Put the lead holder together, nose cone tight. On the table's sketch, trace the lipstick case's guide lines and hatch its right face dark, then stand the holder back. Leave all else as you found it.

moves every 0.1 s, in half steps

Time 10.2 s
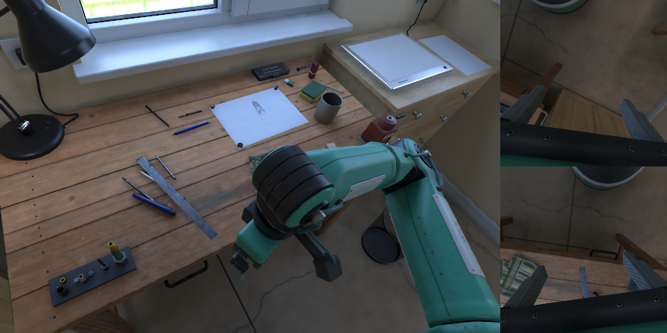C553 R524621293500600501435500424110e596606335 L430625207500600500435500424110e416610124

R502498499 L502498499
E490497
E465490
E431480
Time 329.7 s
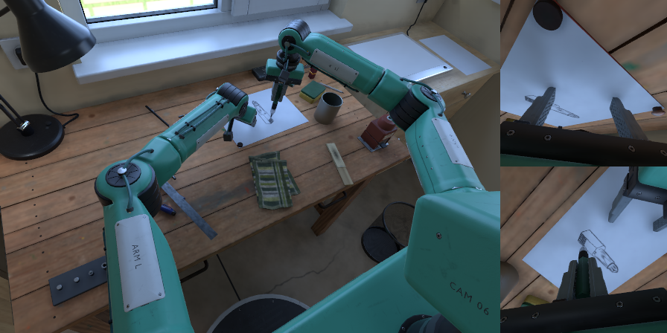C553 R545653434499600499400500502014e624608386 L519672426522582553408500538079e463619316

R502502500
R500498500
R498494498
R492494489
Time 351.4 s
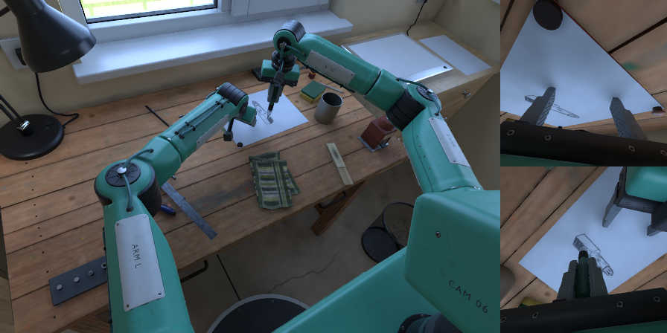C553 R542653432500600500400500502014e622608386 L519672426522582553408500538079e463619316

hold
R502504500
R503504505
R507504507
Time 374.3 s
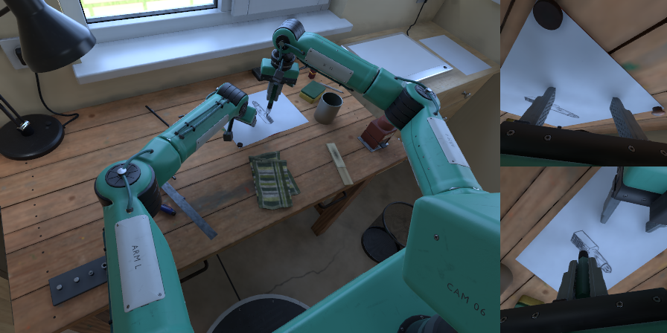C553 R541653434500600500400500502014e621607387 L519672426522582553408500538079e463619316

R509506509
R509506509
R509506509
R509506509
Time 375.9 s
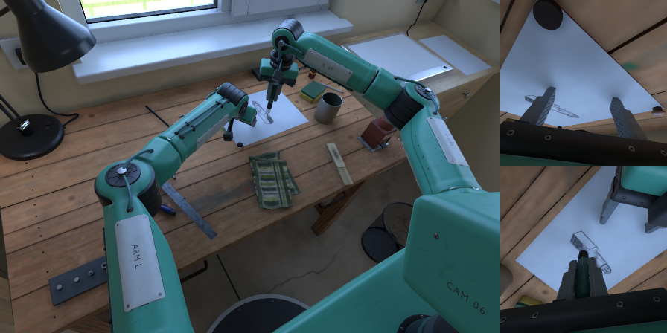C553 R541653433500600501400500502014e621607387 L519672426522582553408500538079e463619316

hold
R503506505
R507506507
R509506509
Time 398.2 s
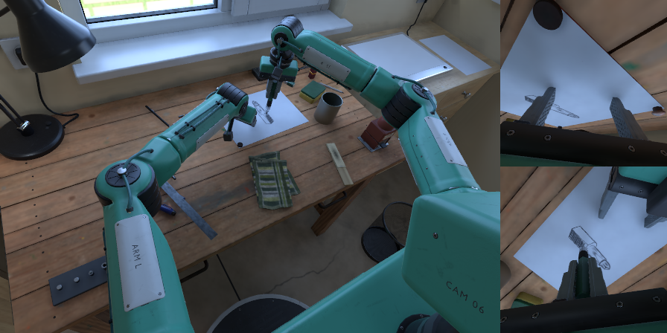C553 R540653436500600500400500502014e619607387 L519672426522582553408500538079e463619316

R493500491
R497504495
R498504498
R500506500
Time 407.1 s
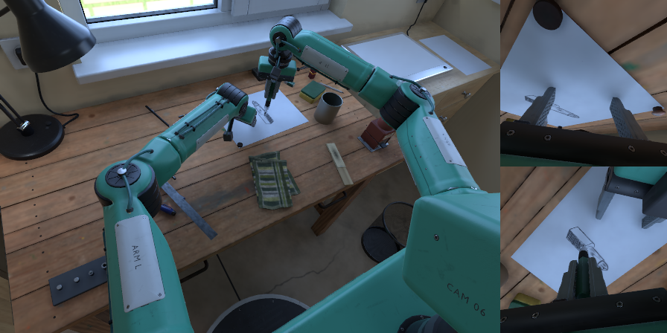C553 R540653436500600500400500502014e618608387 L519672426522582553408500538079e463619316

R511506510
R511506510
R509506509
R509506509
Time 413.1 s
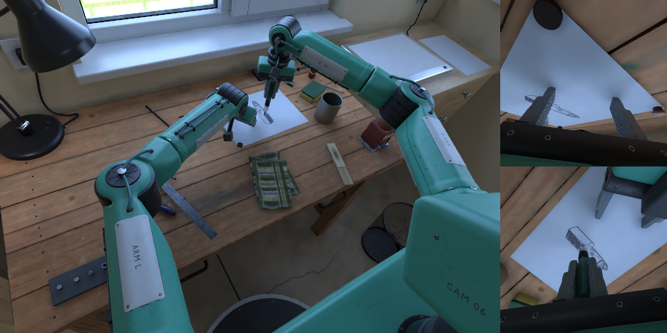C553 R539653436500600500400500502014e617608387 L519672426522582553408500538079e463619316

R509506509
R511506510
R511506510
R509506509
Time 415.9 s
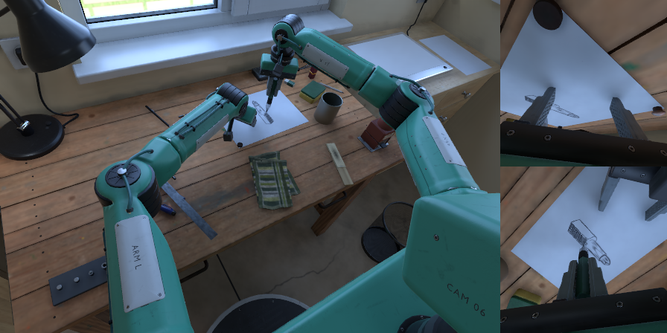C553 R541653440499600499400499502014e617607387 L519672426522582553408500538079e463619316

hold
R502500502
R500496500
R492496489
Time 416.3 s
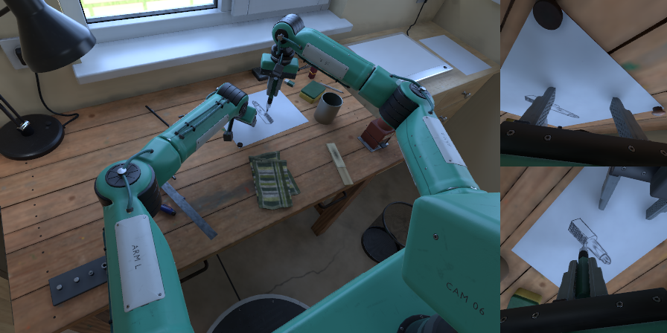C553 R541653440500600500400500502014e617607387 L519672426522582553408500538079e463619316

R483496477
R487498482
R493500491
R499504496
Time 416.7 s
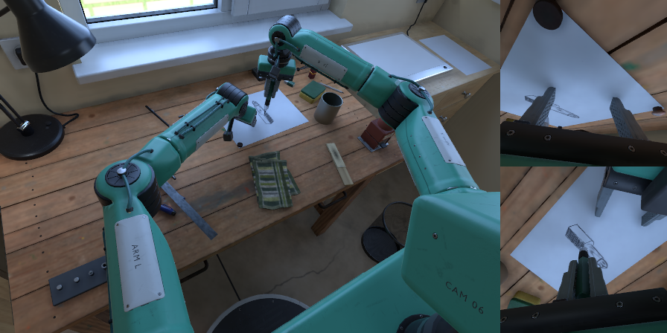C553 R539653437500600500400500502014e617607387 L519672426522582553408500538079e463619316

R500504498
R502506498
R504506501
R506506501
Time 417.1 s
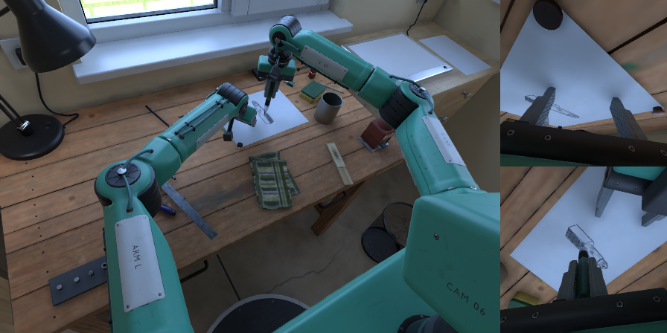C553 R539653437500600500400500502014e617607387 L519672426522582553408500538079e463619316

R510506503
R510506503
R511506506
R509506505
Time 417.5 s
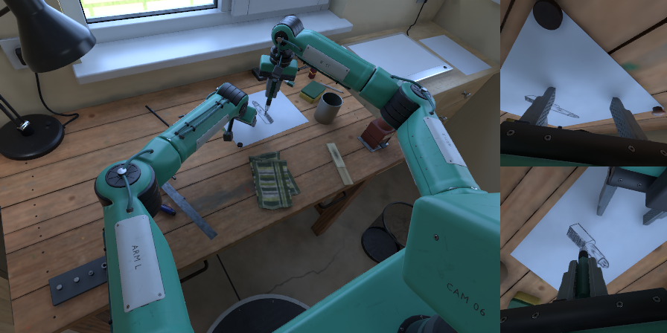C553 R541653438499600500400499502014e618608387 L519672426522582553408500538079e463619316

R509506505
R510506503
R512506504
hold
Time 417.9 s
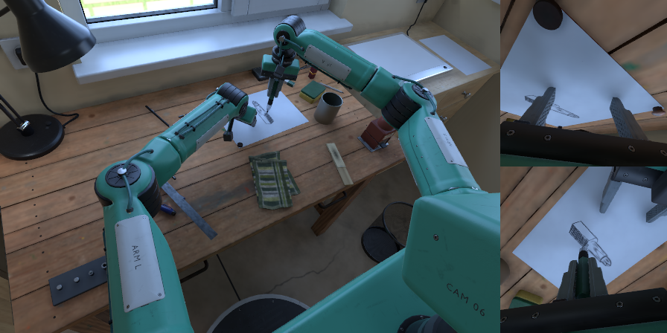C553 R542653439499600500400499502014e619608387 L519672426522582553408500538079e463619316

hold
R502500498
R498496498
R487496492
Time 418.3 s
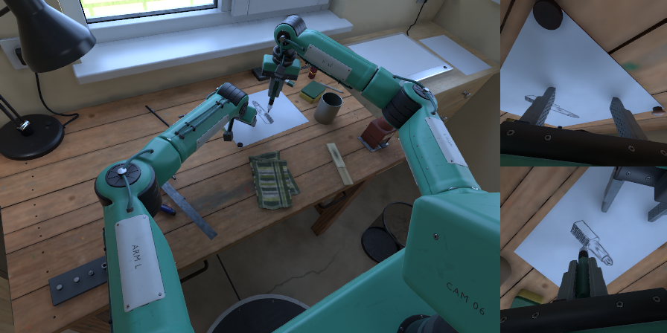C553 R542653439500600500400500502014e619607387 L519672426522582553408500538079e463619316

R478496487
R480496487
R491500493
R497504495
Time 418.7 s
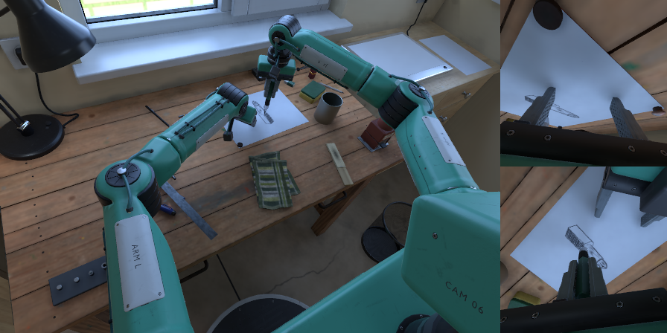C553 R539653437500600500400500502014e617607387 L519672426522582553408500538079e463619316

R501506496
R500506498
R502506500
R506506501
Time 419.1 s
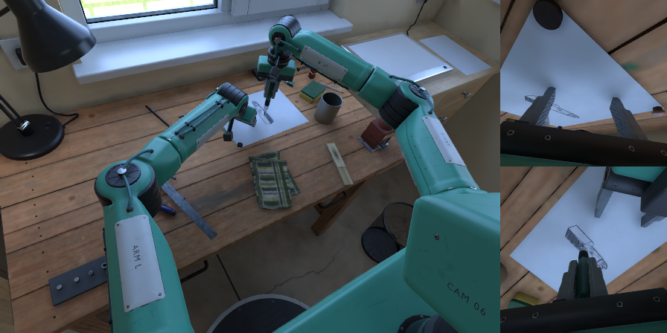C553 R539653437500600500400500502014e617607387 L519672426522582553408500538079e463619316

R508506503
R510506503
R511506506
R511506506
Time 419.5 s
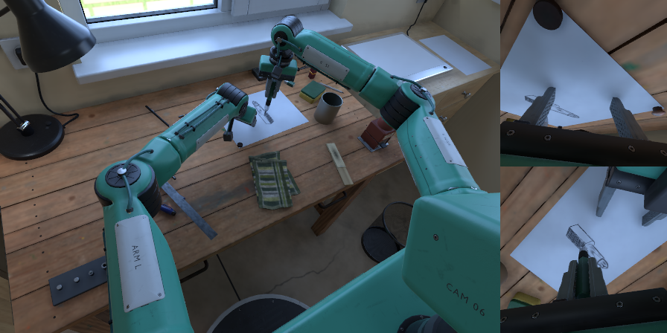C553 R540653437499600500400499502014e618608387 L519672426522582553408500538079e463619316

R511506506
R512506504
R512506504
hold
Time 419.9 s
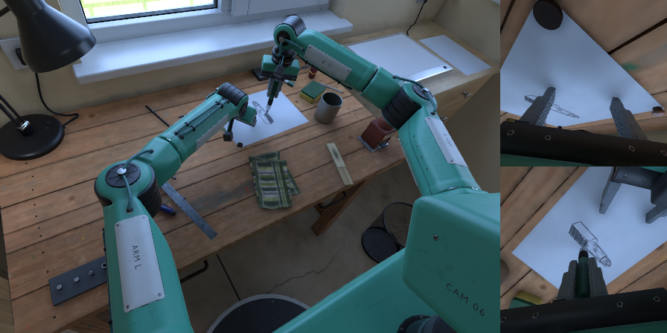C553 R542653438498600500400498502014e619608387 L519672426522582553408500538079e463619316

hold
R502502500
R498496498
R489496492
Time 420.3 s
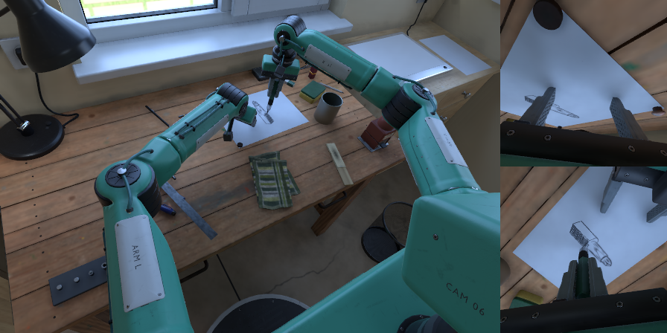C553 R542653438499600500400499502014e619608387 L519672426522582553408500538079e463619316

R478496487
R480498487
R489502492
R499504496
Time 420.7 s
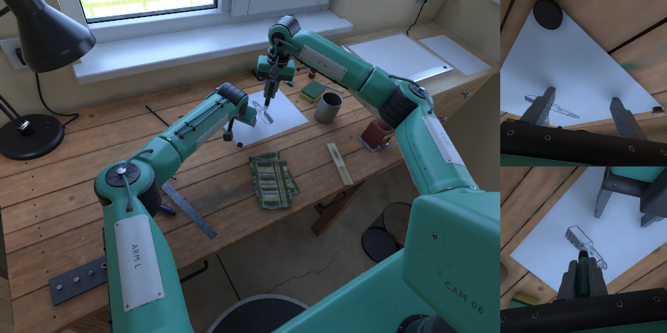C553 R539653437500600500400500502014e617607387 L519672426522582553408500538079e463619316

R500506498
hold
R502506498
R506508501
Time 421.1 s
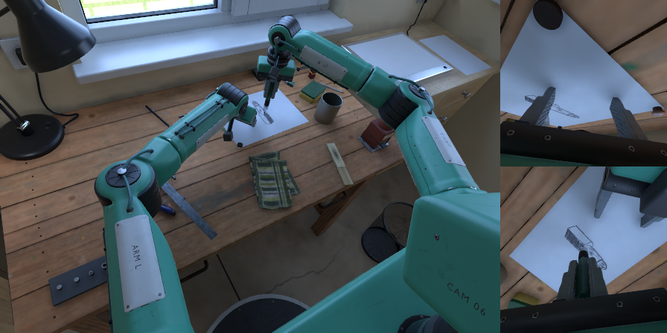C553 R539653437500600500400500502014e617607387 L519672426522582553408500538079e463619316

R510508503
R511508506
R511508506
R513508506
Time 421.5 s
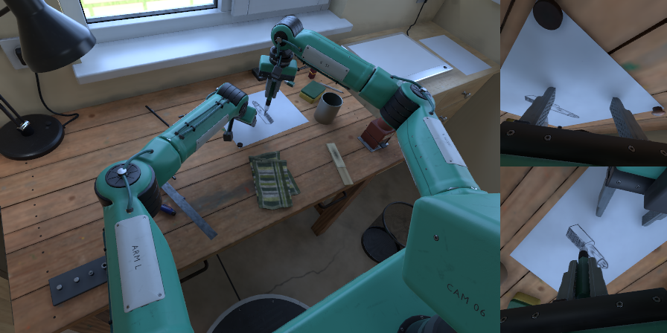C553 R540653437499600500400499502014e618608387 L519672426522582553408500538079e463619316

R513508506
R513508506
R511508506
R510508503
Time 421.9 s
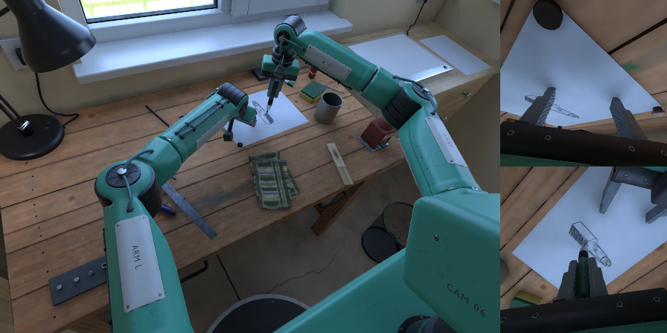C553 R542653438499600500400499502014e619608387 L519672426522582553408500538079e463619316

hold
R504504499
R501500496
R487498490
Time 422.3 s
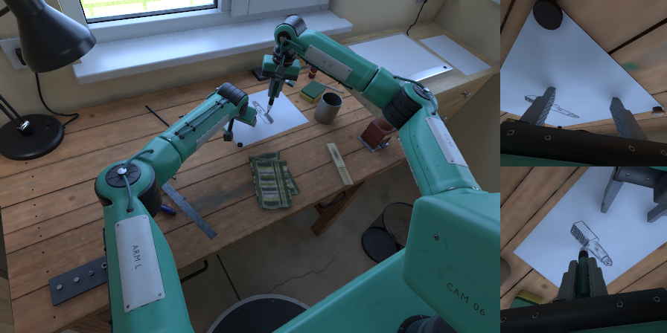C553 R542653438499600500400499502014e620608387 L519672426522582553408500538079e463619316

R476498482
R480498485
R491500493
R496504497
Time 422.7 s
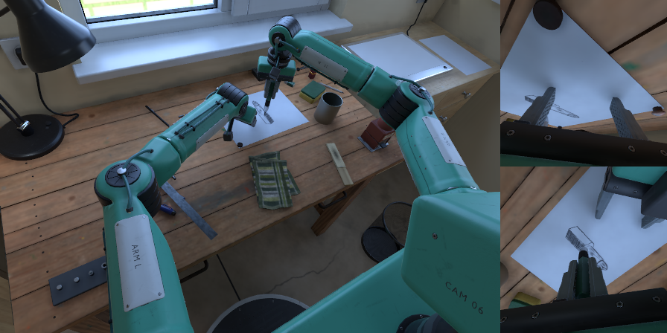C553 R539653436500600500400500502014e617607387 L519672426522582553408500538079e463619316

R498506498
hold
R502506500
R504506503
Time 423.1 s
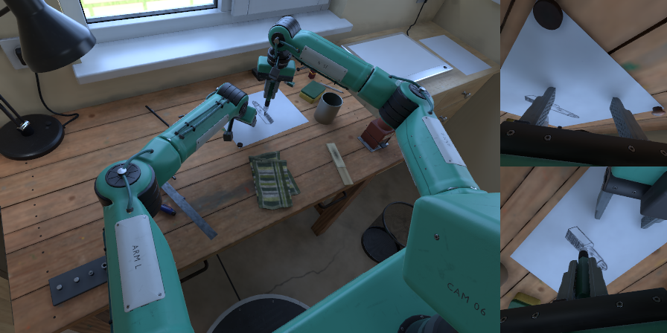C553 R539653436500600501400500502014e617607387 L519672426522582553408500538079e463619316

R507506505
R509508505
R511508506
R513508506
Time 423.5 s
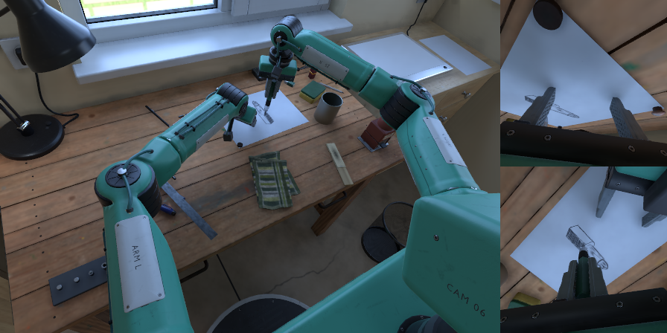C553 R540653437499600500400499502014e618608387 L519672426522582553408500538079e463619316

R513508506
R511508506
R511508506
hold
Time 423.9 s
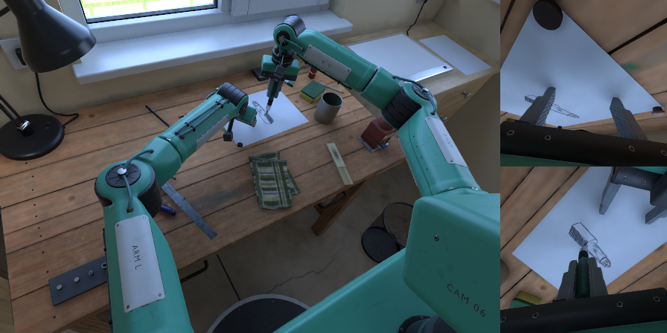C553 R542653438499600500400499502014e619608387 L519672426522582553408500538079e463619316

hold
hold
R504502501
R500498498
R487496492
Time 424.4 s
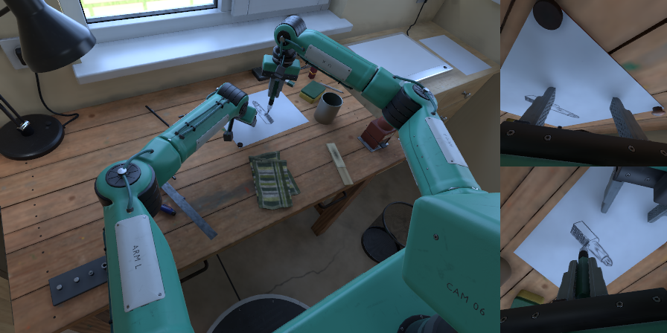C553 R542653438500600500400500502014e619608387 L519672426522582553408500538079e463619316

R476494484
R480496487
R491500493
R499504496
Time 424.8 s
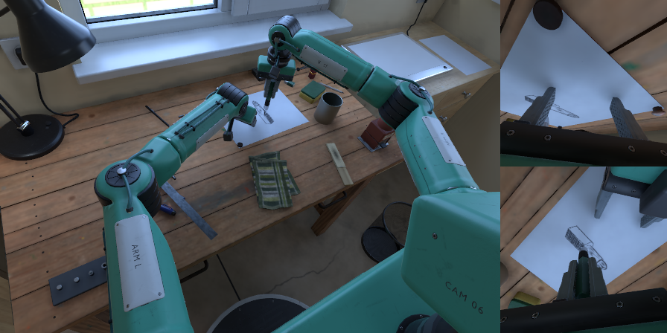C553 R539653436500600500400500502014e617607387 L519672426522582553408500538079e463619316

R498504498
R500504500
R502504500
R508506503
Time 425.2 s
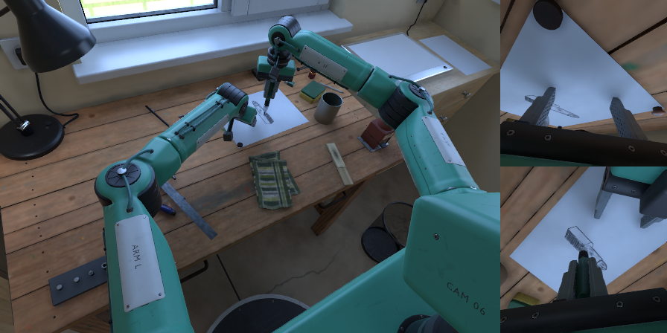C553 R539653436500600500400500502014e617608387 L519672426522582553408500538079e463619316

R513506506
R515506506
R515506506
R514506504
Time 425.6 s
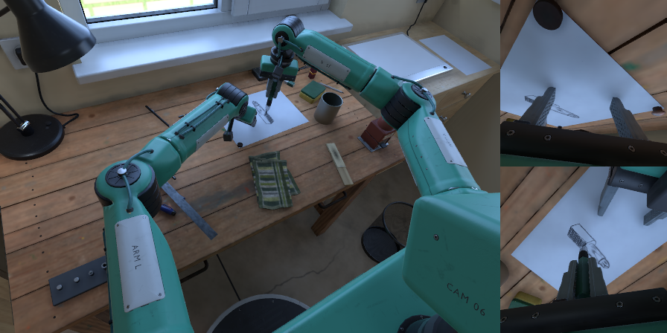C553 R541653438499600500400499502014e619608387 L519672426522582553408500538079e463619316

R514506504
R510506503
hold
R504502501
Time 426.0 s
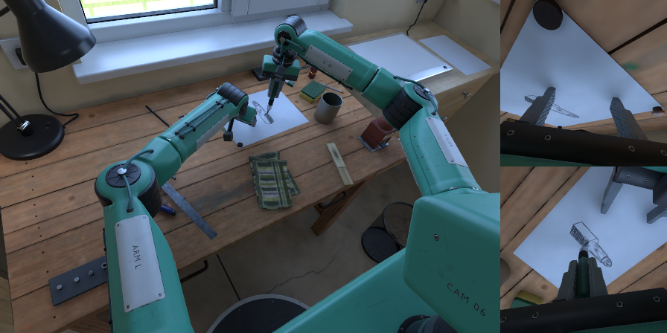C553 R542653438499600500400499502014e620608387 L519672426522582553408500538079e463619316

R500498498
R487496490
R476494484
R478496487
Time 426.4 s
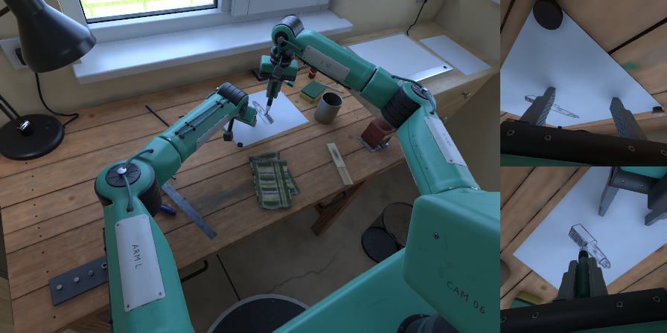C553 R540653437500600500400500502014e618607387 L519672426522582553408500538079e463619316

R489500492
R499504496
R500506498
hold
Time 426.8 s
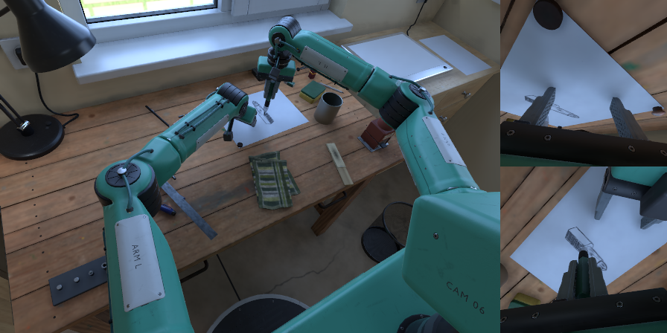C553 R539653436500600500400500502014e617608387 L519672426522582553408500538079e463619316

R504506501
R510506503
R513504506
R515506506
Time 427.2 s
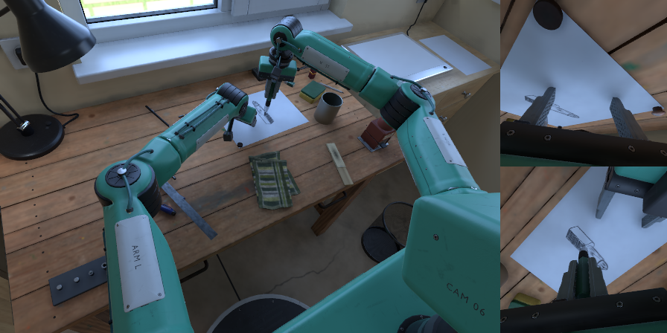C553 R540653437499600500400499502014e618608387 L519672426522582553408500538079e463619316

R513506506
R513506506
R513506506
R511506506
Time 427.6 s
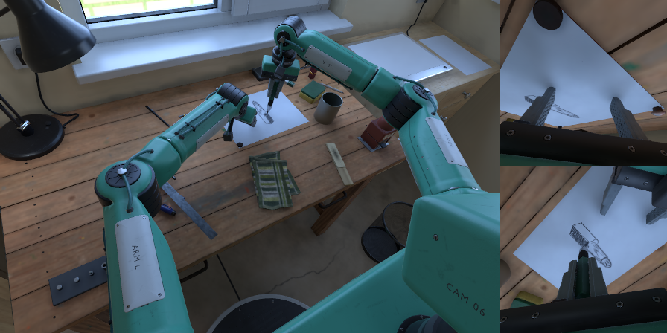C553 R542653438499600500400499502014e620608387 L519672426522582553408500538079e463619316

R506506503
R502502500
R497498495
R486496488
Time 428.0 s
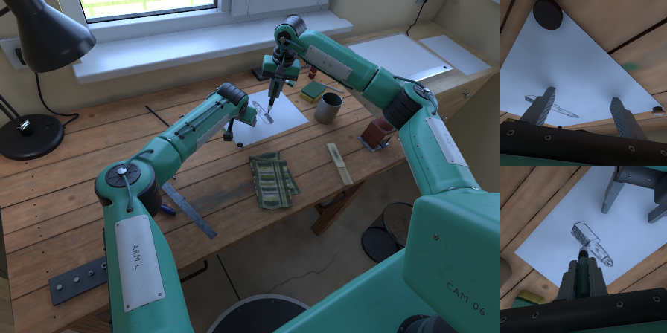C553 R543653438500600500400500502014e620608387 L519672426522582553408500538079e463619316

R476496482
R478498485
R489500492
R496504497
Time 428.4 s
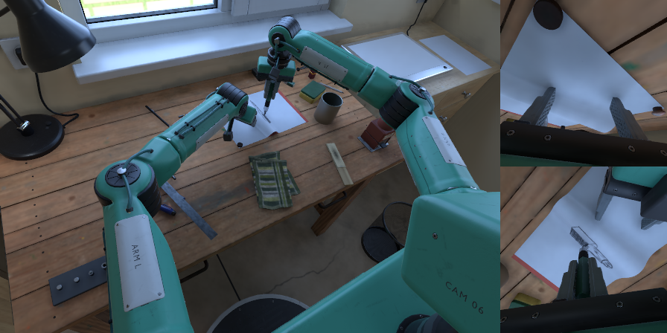C553 R539653436501600500400501502014e617608387 L519672426522582553408500538079e463619316

R500506498
R502506500
R504506501
R508506503
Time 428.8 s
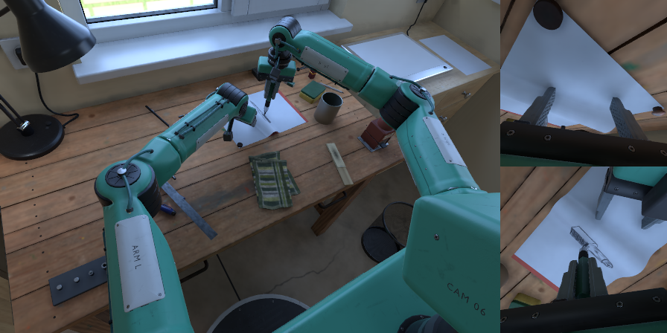C553 R539653436500600500400500502014e618608387 L519672426522582553408500538079e463619316

R511506506
R515506506
R515506506
R513506506
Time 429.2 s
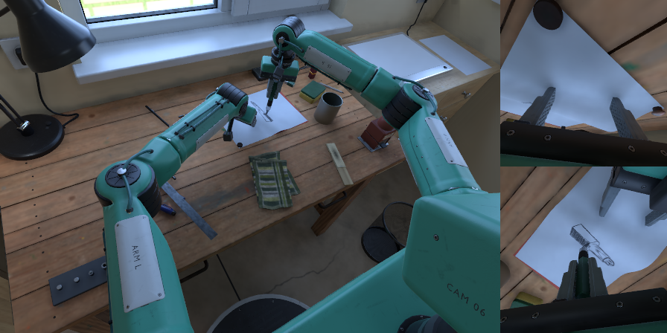C553 R541653437499600500400499502014e619608387 L519672426522582553408500538079e463619316

R513506506
hold
hold
R502502500
R500498498
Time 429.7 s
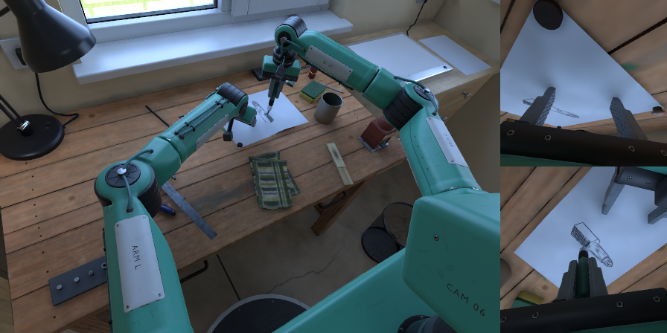C553 R542653438499600500400499502014e620608387 L519672426522582553408500538079e463619316

R489496492
R478496485
R478498487
R487500492
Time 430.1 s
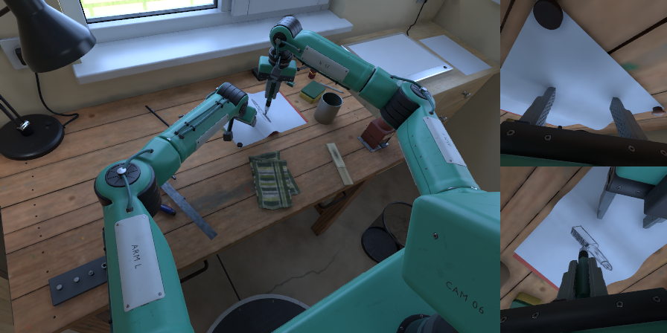C553 R539653436501600500400501502014e618608387 L519672426522582552408500538079e463619316

R497502495
R500506498
R502506498
R504506501
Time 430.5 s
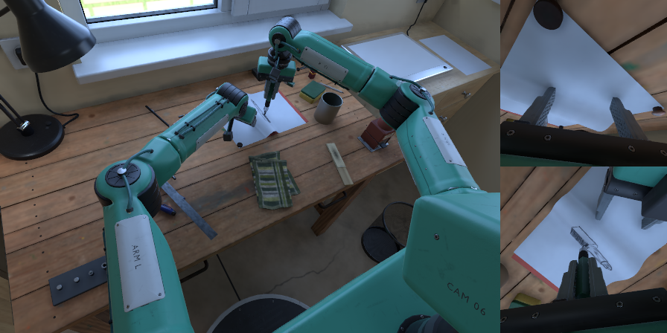C553 R539653436500600501400500502014e618608387 L519672426522582553408500538079e463619316

R508506503
R511506506
R515506506
R515506506
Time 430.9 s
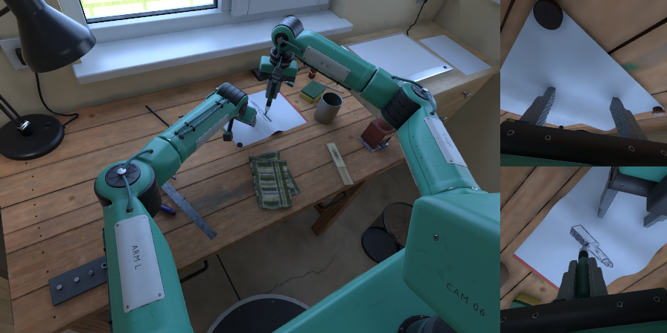C553 R541653437499600500400499502014e619608387 L519672426522582553408500538079e463619316

R515508506
R513508506
R512508504
hold
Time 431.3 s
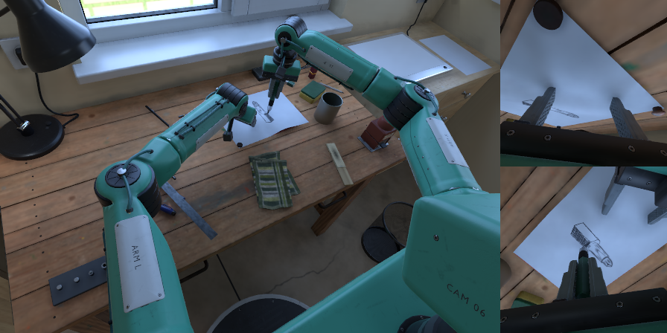C553 R543653438499600500400499502014e621608387 L519672426522582553408500538079e463619316

hold
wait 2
R504502501
R500498498
R489496490
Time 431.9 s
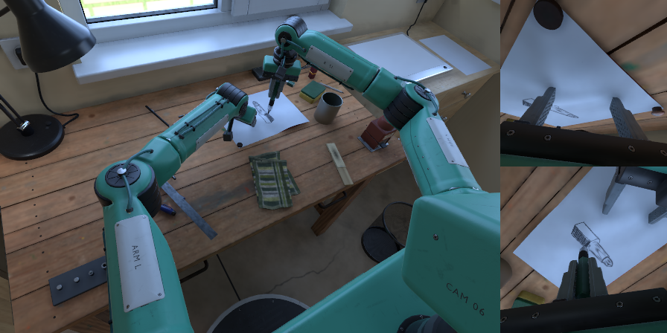C553 R543653438499600500400499502014e620608387 L519672426522582552408500538079e463619316

R478496485
R480496487
R489500492
R497504495
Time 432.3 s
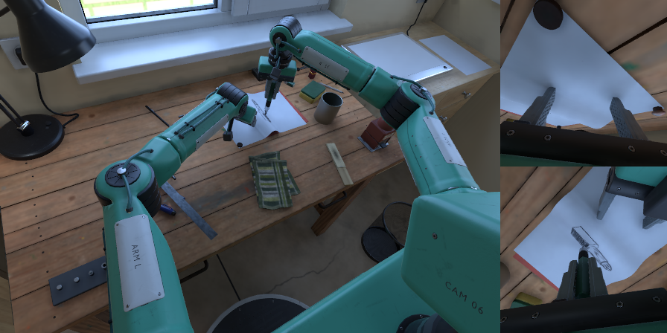C553 R540653436501600500400501502014e618608387 L519672426522582552408500538079e463619316

R498506498
hold
R502506500
R506506503
R512506504
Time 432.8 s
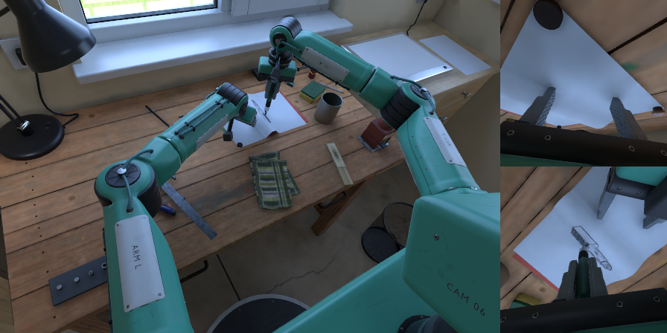C553 R540653436500600500400500502014e618608387 L519672426522582553408500538079e463619316

R513504506
R515504506
R513504506
R512504504
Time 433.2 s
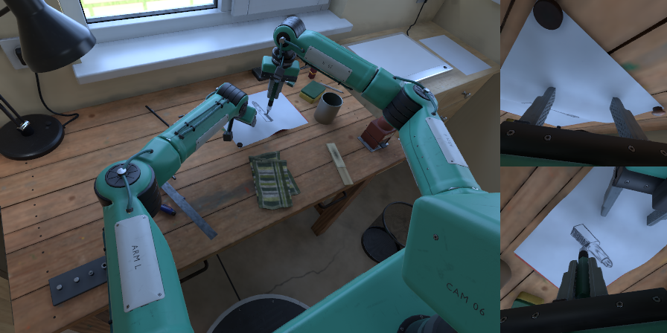C553 R542653437499600500400499502014e620608387 L519672426522582553408500538079e463619316

R510504503
R506504501
R504500501
R500496498
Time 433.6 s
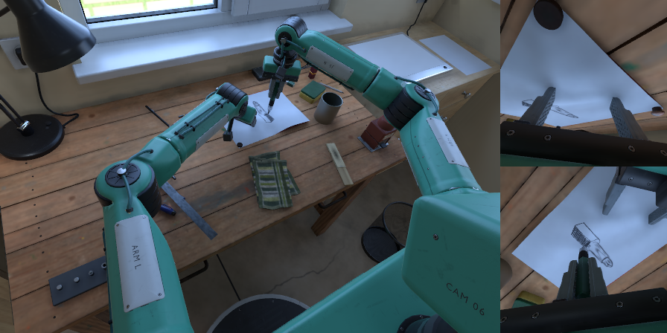C553 R543653437499600500400499502014e621608387 L519672426522582553408500538079e463619316

R489494490
R476494482
R478498485
R489502492
